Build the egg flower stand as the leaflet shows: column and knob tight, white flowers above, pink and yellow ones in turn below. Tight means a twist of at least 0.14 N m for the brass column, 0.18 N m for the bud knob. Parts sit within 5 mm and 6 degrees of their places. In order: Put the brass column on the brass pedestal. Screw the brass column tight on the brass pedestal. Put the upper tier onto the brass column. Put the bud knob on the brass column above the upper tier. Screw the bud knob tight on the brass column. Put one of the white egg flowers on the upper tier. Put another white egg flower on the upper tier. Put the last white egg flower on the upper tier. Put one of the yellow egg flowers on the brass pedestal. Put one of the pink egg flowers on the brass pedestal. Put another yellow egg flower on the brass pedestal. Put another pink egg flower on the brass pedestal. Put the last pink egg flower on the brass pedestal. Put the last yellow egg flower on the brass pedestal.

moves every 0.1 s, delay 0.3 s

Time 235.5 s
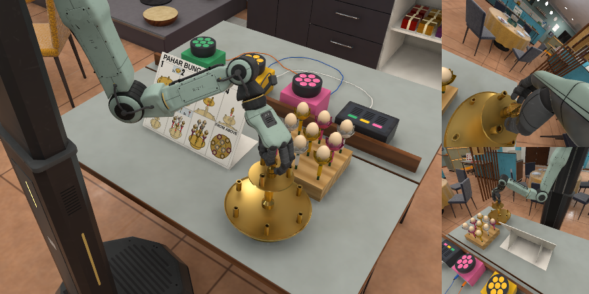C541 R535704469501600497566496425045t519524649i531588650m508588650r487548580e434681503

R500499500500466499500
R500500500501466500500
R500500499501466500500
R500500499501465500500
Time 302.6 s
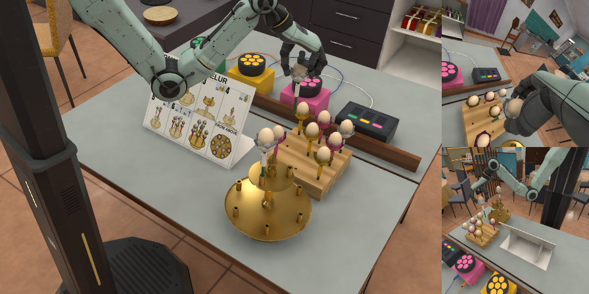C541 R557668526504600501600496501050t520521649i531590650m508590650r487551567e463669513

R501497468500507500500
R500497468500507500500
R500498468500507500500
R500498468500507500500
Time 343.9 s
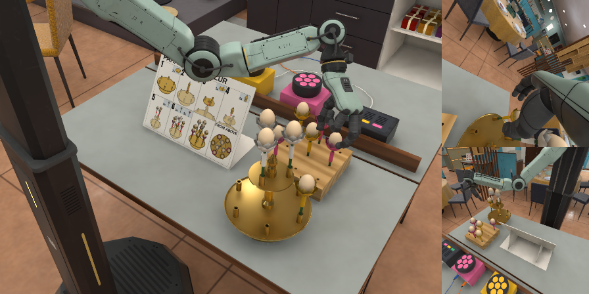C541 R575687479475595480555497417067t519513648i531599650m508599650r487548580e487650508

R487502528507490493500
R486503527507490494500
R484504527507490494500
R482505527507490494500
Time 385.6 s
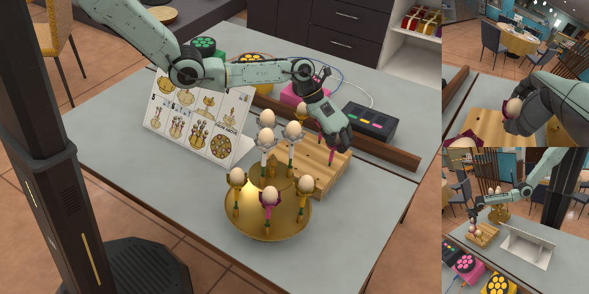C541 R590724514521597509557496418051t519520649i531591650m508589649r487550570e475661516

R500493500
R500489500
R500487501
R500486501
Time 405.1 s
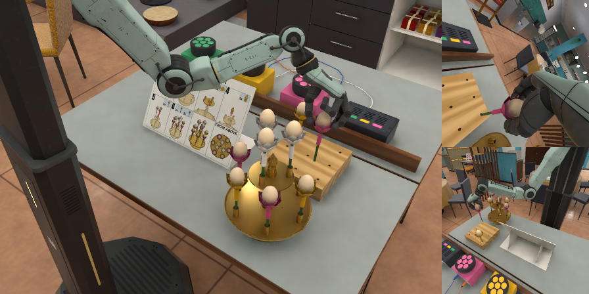C541 R574697504496595469597497477051t519520648i531590650m508591650r486552567e467667513

R485501472499513501500
R483502475499513501500
R483503478500511500500
R484505483500508500500
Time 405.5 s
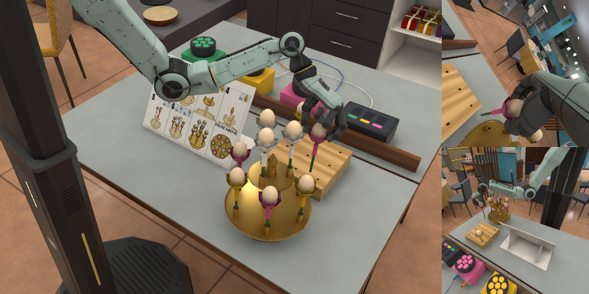C541 R569697491490595471591497458051t519520648i531590650m508591650r486552567e465668510

R487505488499505501500
R493502494
R498500498
R500500500500500500500
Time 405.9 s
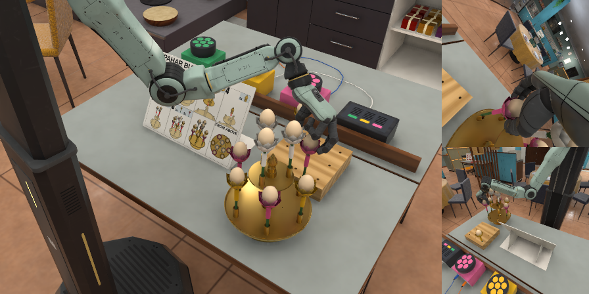C541 R561699482485595473583497444051t519520648i531590650m508591650r486552567e462670507

hold
hold
hold
hold
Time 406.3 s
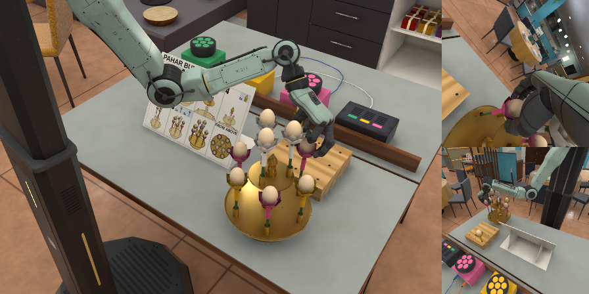C541 R560700480484595473582497443051t519520648i531590650m508591650r486552567e461670507

R500500500500500499500
R499501500500500498500
R499502499500500498500
R499502500500500498500
R499501500
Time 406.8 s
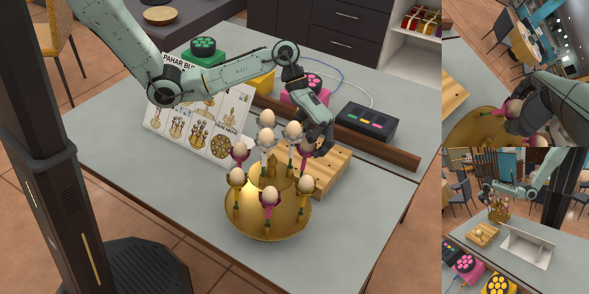C541 R560700480485595473582496443051t519520648i531590650m508591650r486552567e461670507

hold
R500500500
R500501499
R500503499
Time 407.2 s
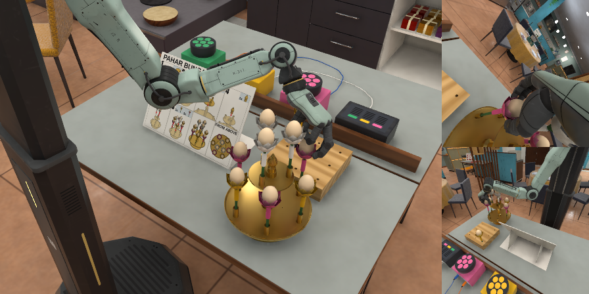C541 R559701480487595473582495443051t519520648i531590650m508591650r486552567e459671507

R500504500
R500503501
R500503501
hold
hold
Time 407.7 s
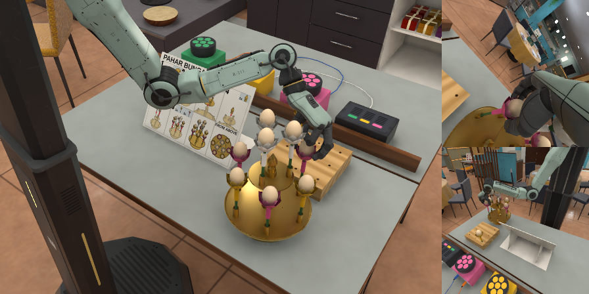C541 R559702480487595473582495443051t518520648i531590650m508591650r486552567e459672507

hold
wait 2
R499501500
R499502500
R499504499
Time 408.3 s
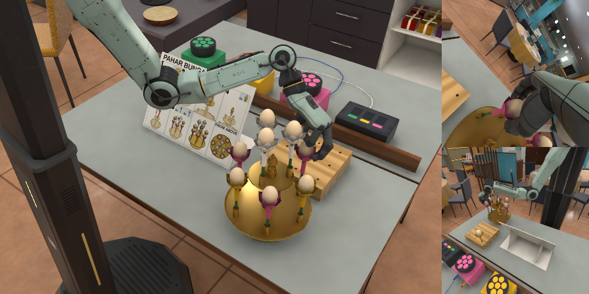C541 R559703480487595473582495443051t518520648i531590650m508591650r486552567e459672507

R500505499t502515498
R500505500
R500506501
R500506501
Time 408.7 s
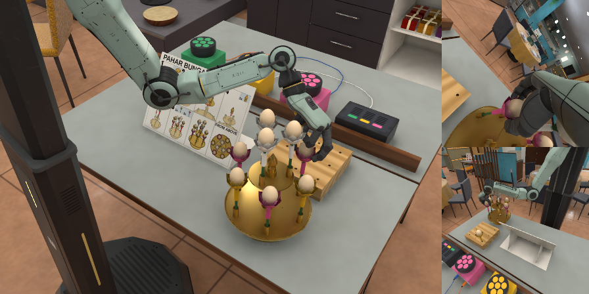C541 R559704480487595473582495443051t518520648i531590650m508591650r486552567e458672507

R499505500
R499504500
R499504500
R500503500
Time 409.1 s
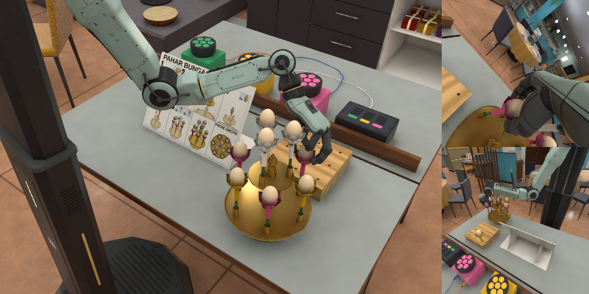C541 R559707480487595473582495443051t519520648i531590650m508591650r486552567e458672507

R500503500
hold
hold
hold
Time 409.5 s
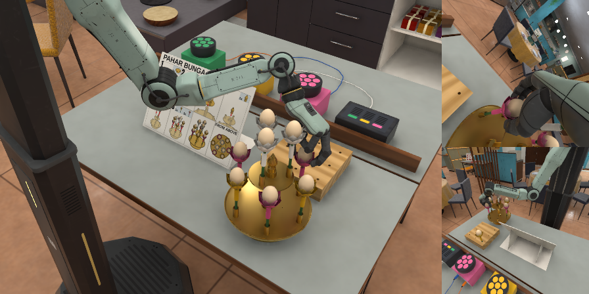C541 R559708480487595473582494443051t520520648i531590650m508591650r486552567e457672507

Rt500508499i500496499m500496499
Rt501500500i500499500m500499500
Rt500499500i500501500m500501500
hold
Rt499500500i500501500m500501500
Rt500499500i500501500m500501500
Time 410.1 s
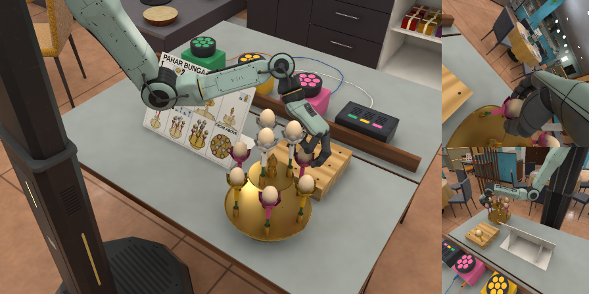C541 R559709480487595473582494443053t520518648i531590650m508591650r486552567e457672507

Rt500495500i500506500m500505500r500500501
Rt500493500i500509500m500507500r500498506
Rt500495500i500507500m500505500r500497508
Rt500499500i500503500r500497508
Rr500499506
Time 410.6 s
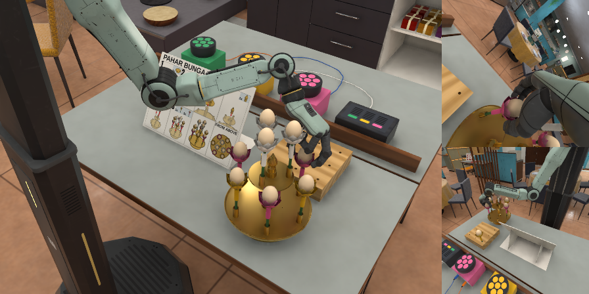C541 R559709480487595473582495443057t520516648i531593650m508594650r486552567e457672507

Rt500502500i500499500r500500504
Rr500500503
hold
hold
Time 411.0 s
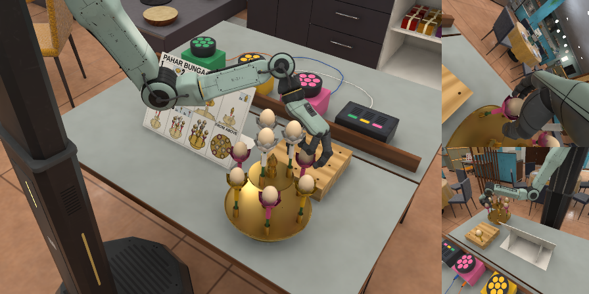C541 R559709480487595473582495443067t520512648i531599650m508598650r487548576e457672507

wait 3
R502492502
R505482504
R509472509500500501500
R511467514500498502500
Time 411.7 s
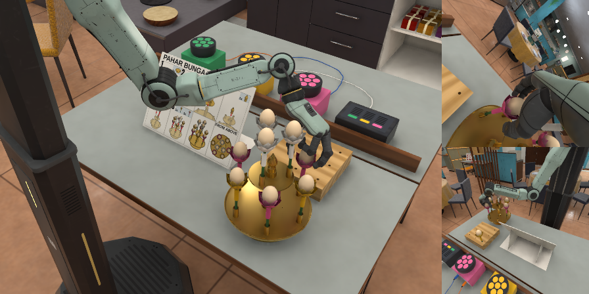C541 R559709480487595473582495443066t520514648i531599650m508598650r487548579e457672507

R513473523500495502500
R513485531500492502500
R510493537499490502500
R506495541499489501500
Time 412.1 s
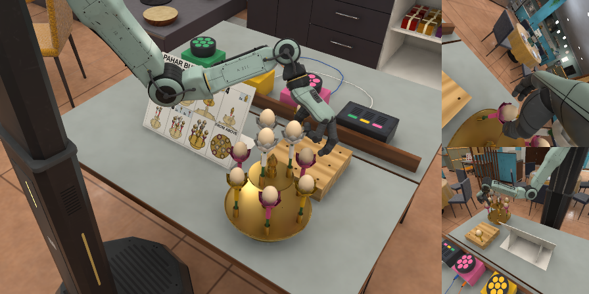C541 R562698483487595472582495444066t520514648i531599650m508598650r487548579e463669508

R502499543500489500500
R500501542500490500500
R500501543500490500500
R501500544500490500500
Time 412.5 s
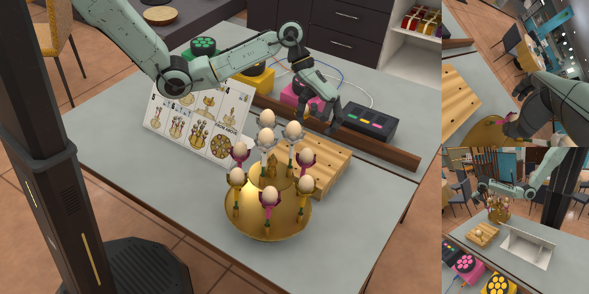C541 R567693499488594469590497456066t520514648i531599650m508598650r487548579e466667514

R502501543500490500500
R502503543501490500500
R502507542501491500500
R503511541500491500500
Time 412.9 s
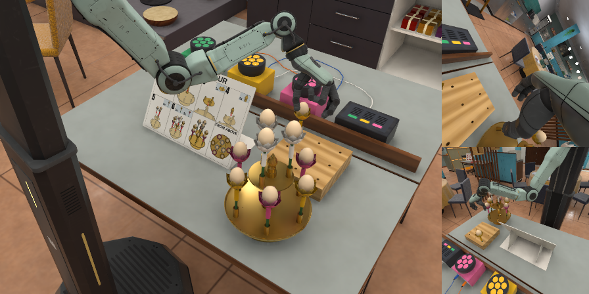C541 R567693518493594467595497470066t520514648i531599650m508598650r487548579e465667520

R503515540500491500500
R503518539501491500500
R502522535501491500500
R501525531501491499500
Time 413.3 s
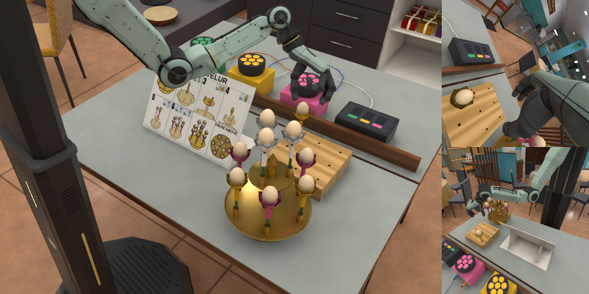C541 R569696536498594466599497484066t520514648i531599650m508598650r487548579e465666526

R500525523501493499500
R500523514501496500500
R501521507
R501519503
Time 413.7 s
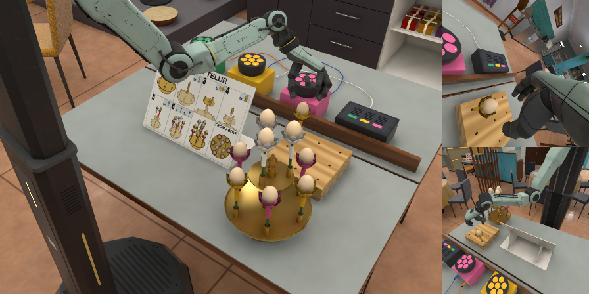C541 R570706552502594466600497498066t520514648i531599650m508598650r487548579e464665531

R500517500
R499516499
R499515500
R499515501
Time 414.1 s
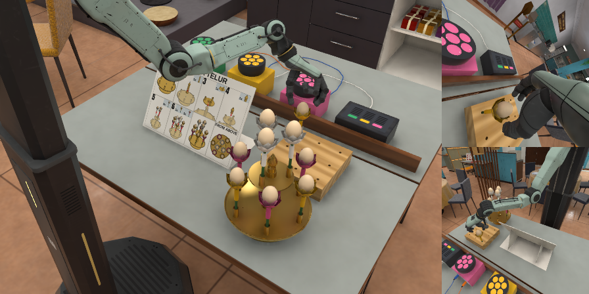C541 R570715556503594467600497501066t520514648i531599650m508598650r487548579e464665532

R500512501
R500509499
R500505499
hold
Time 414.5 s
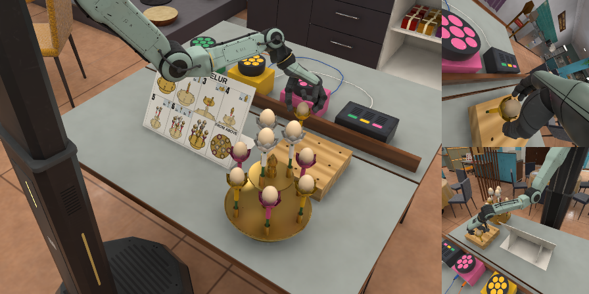C541 R570722556503594467600497501066t520514648i531599650m508598650r487548579e464665532

hold
hold
hold
R501499500t500504500i500497500m500497500
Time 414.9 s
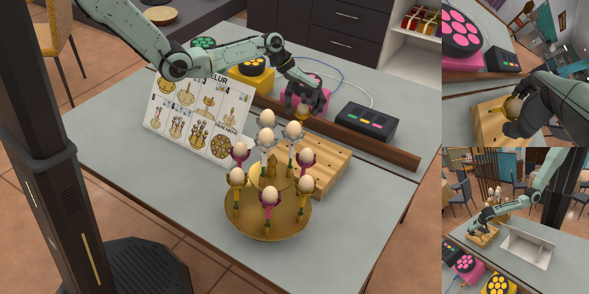C541 R570725556503594467600497501066t520514648i531599650m508598650r487548579e464665532

R502499500t500505500i500495500m500495500
Rt500505500
Rt500504500i500495500m500495500
Rt500504500i500494500m500495500
Ri500494500m500495500
Rt500499500i500499500m500499500
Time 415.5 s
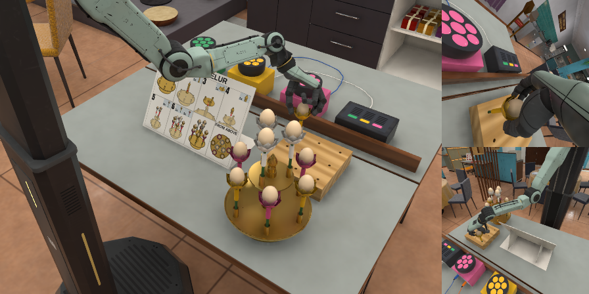C541 R570724556503594467600497501057t520518649i531594650m508594650r487548579e464665532

Rt500506499i499498499m500498499r500500499
Rt500513499i499495499m500496499r500500497
Rt501517498i499493499m500494499r500500496
Rt501515498m500494499
Rt501515498i499490499m500491498r500500497
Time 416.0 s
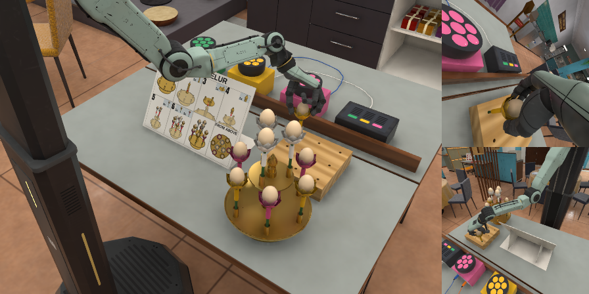C541 R570724556503594467600497501053t520518649i531591650m508591650r487548579e464665532

Rr500500497
Rr500500497
Rr500501497
Rr500501497
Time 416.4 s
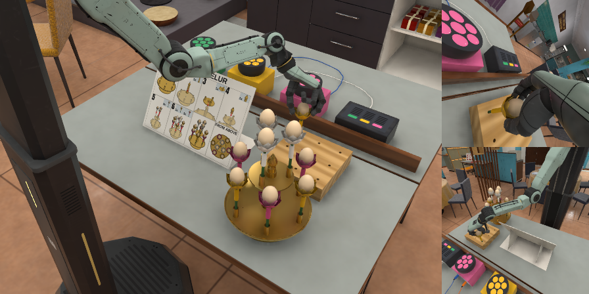C541 R570725556503594467600497501050t520521649i531590650m508591650r487548575e464665532

hold
Rr500501497
R500499500
R500496500
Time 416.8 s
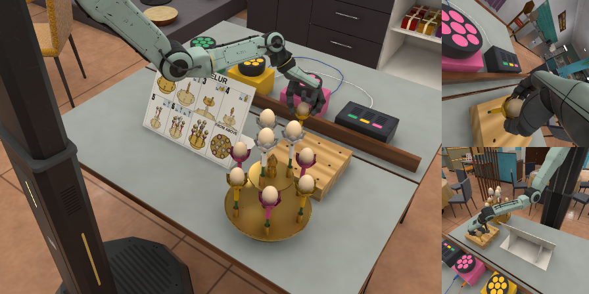C541 R570725556503594467600497501050t520521649i531590650m508590650r487549571e464665532

R500493500r500502499
R500489501
R500486501
R500485501
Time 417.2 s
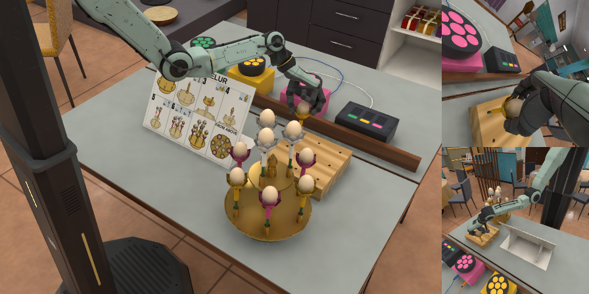C541 R570723556503594467600497501050t520521649i531590650m508590650r487550568e464665532

R500485501
R500485501
R500485500
R500484500
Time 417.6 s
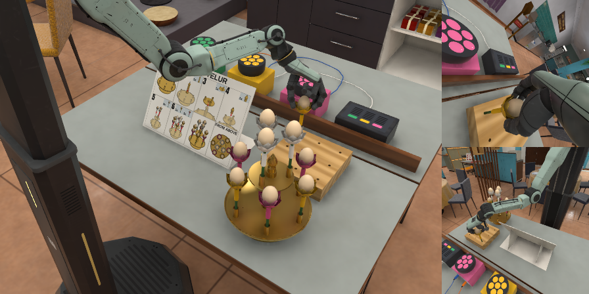C541 R570718556503594467600497502050t520521649i531590650m508590650r487552568e464665532

R500483500
R499479498
R498475494
R494477487
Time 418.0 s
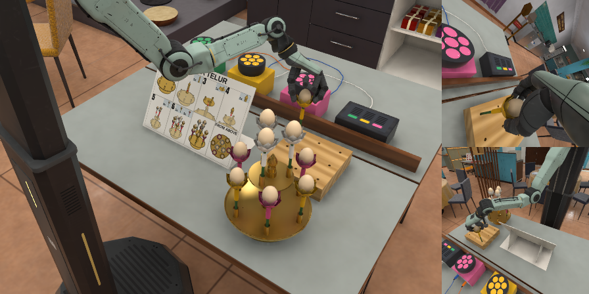C541 R570711557503595468600497502050t520521649i531590650m508590650r487552568e464665533

R489482480
R485489475
R483493473
R484496474
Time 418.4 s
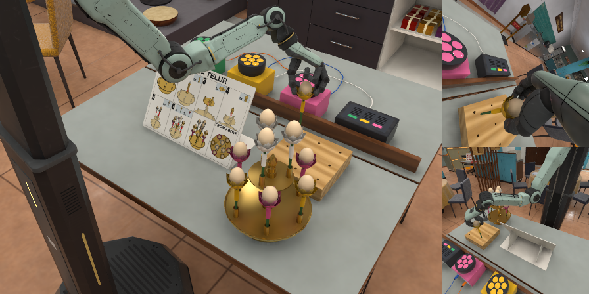C541 R569701553504595468600497502050t520521649i531590650m508590650r487552568e464665531

R485497476
R484499476
R483500476
R483499475
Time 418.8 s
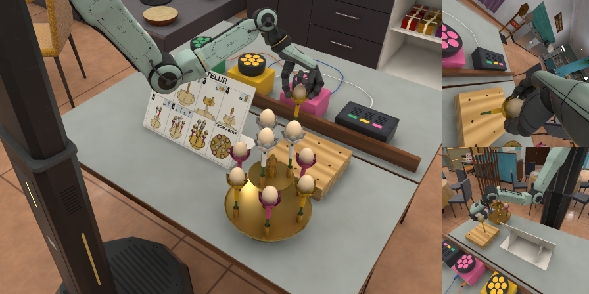C541 R562698541504595468600497502050t520521649i531590650m508590650r487552568e457671525

R484497474
R484497473
R484499473
R485500474499501500500
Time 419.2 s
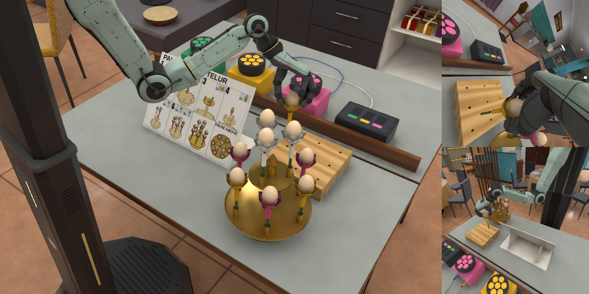C541 R554698531504595468600497502050t520521649i531590650m508590650r487552568e450675520

R486500474
R486501475
R486502475
R486502475500501501500
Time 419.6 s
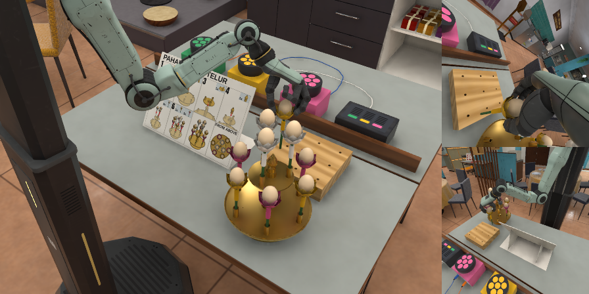C541 R547697519504594467600496501050t520521649i531590650m508590650r487552568e442678515

R487502474
R489503473
R492503473
R495503478
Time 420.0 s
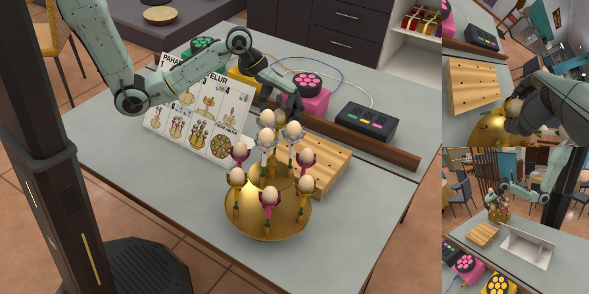C541 R541698508503595467600497500050t520521649i531590650m508590650r487552568e436680511

R498502484
R499501492
hold
R500500500
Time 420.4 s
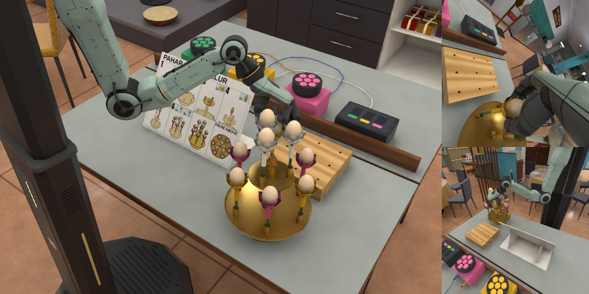C541 R538699497503595467600497500050t520521649i531590650m508590650r487552568e431681508

hold
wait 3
R499501500500500499500
R498502500
R497502500501500499500
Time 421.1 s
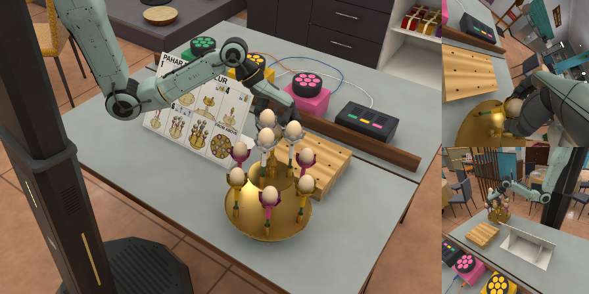C541 R538700496503594467600497500050t520521649i531590650m508590650r487552568e431681507

R498501500
R499501500
R499501500
R499502500
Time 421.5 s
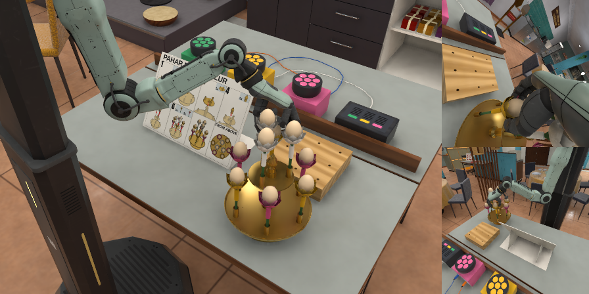C541 R537700496504595468600496500050t520521649i531590650m508590650r487552568e429682507

R500503500
R500504500
R499503501
R499503501
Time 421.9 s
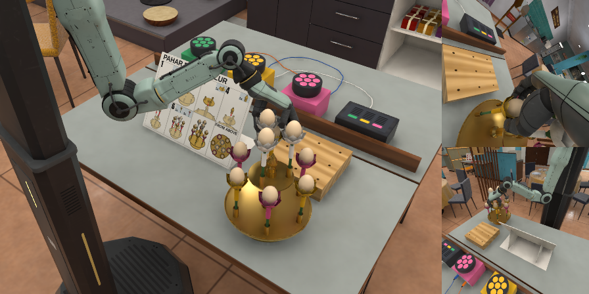C541 R537701496504595468600496500050t520521649i531590650m508590650r487552568e428682507

R500503500
R500502500
hold
hold
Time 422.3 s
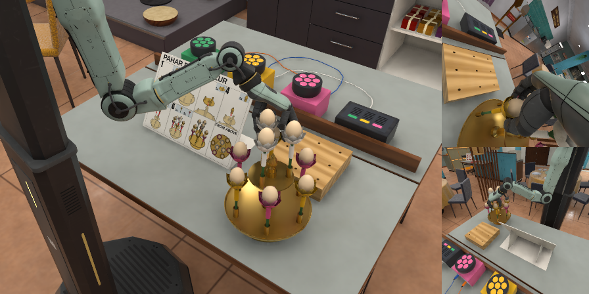C541 R537703496504595468600496500050t520521649i531590650m508590650r487552568e428682507

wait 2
R499502500
R499503500
R500504500
R501505500
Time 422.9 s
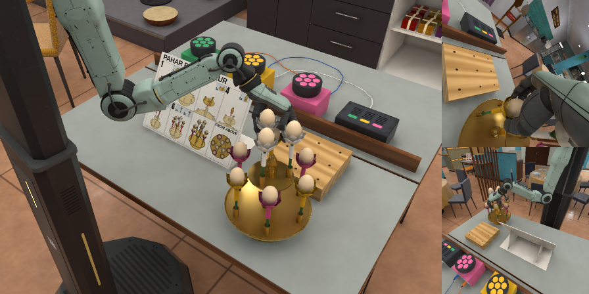C541 R537703496504595468600496500050t520521649i531590650m508590650r487552568e427682507

R500506500
R500505499
R500505500
R499506501
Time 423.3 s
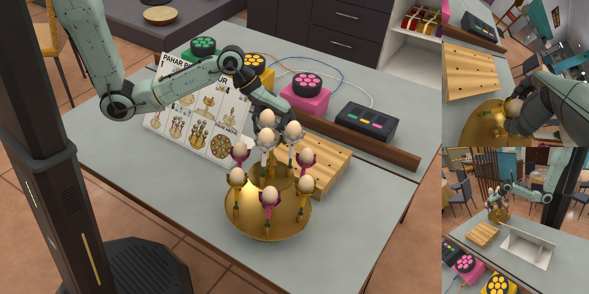C541 R537705496504595468600496500050t520521649i531590650m508590650r487552568e427682507

R500505501
R500504500
R500502500
R500501500
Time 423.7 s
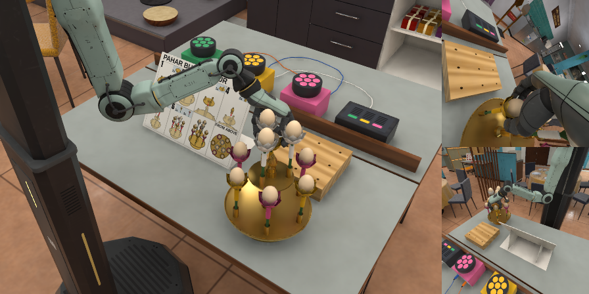C541 R537708496504595468600496500050t520521649i531590650m508590650r487552568e426682507

hold
R500500500
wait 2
R500500500t500508499i500496499m500496499
Rt501500500i500499500m500499500
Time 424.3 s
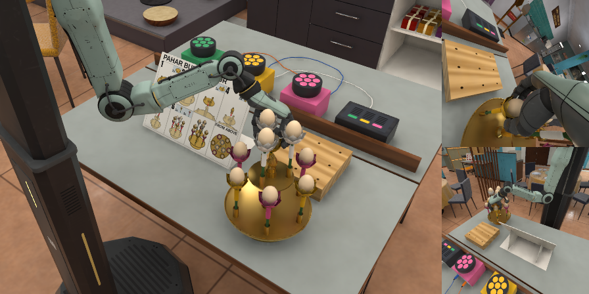C541 R537709496504595468600496500050t520521649i531590650m508590650r487552568e425682507

Rt500499500i500501500m500501500
hold
Rt499500500i500501500m500501500
Rt500499500i500501500m500501500
Rt500496500i500506500m500505500r500500501
Rt500493500i500508500m500508500r500498505
Rt500495500i500506500m500506500r500497508
Rt500498500r500497508
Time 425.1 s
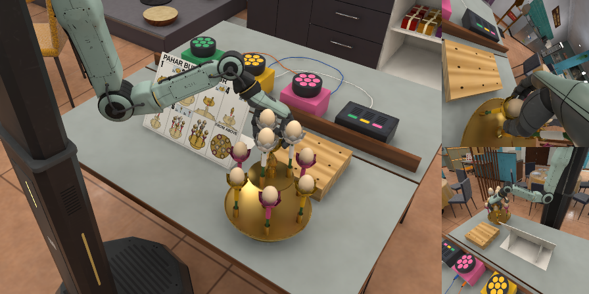C541 R537709496504595468600496500055t520518649i531592650m508592650r487552568e426682507

Rr500499506
Rr500500504
Rr500500503
hold
